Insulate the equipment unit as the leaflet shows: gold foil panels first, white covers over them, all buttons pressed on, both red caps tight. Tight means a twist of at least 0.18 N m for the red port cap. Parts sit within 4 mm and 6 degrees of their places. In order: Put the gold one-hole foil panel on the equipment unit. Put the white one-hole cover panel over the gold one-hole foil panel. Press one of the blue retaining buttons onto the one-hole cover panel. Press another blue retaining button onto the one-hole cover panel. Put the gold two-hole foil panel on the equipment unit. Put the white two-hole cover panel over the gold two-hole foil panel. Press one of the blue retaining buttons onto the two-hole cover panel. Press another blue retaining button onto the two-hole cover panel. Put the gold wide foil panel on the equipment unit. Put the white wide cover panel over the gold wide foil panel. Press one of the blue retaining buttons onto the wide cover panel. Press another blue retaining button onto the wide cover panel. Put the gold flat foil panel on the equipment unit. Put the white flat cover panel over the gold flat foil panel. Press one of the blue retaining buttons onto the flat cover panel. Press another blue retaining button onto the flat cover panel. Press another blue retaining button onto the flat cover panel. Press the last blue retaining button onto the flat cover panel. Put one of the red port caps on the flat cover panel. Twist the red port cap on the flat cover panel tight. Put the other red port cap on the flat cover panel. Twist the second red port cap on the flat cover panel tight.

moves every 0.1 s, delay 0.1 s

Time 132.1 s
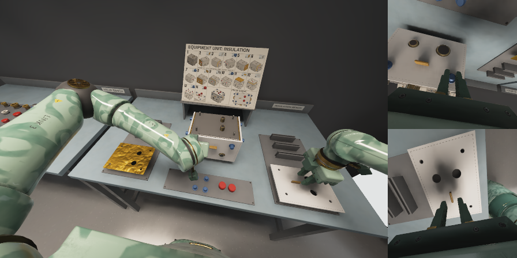C545 R603619301500600500483500401026e633550235 L500604331511572568401500517015e429539315

L501499509
L501499510
L501499512
L500500502500500500500
L500500501501500500500
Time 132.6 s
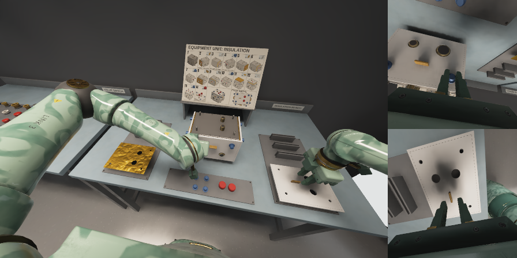C545 R603619301500600501483501401026e633550236 L501605332511573567402499517015e429539315

hold
hold
hold
hold
L500500500500500500500
hold
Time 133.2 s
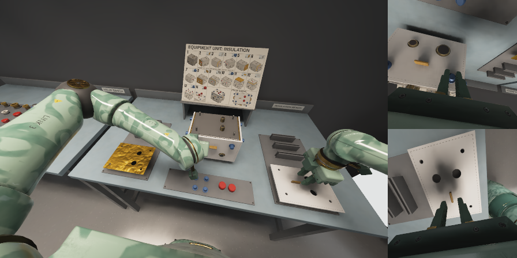C545 R603619301500600500483500401026e633550235 L501605331511573568401499517015e429539315

hold
hold
L500500500500500500513
hold
L500500500
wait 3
L499499499501500499500
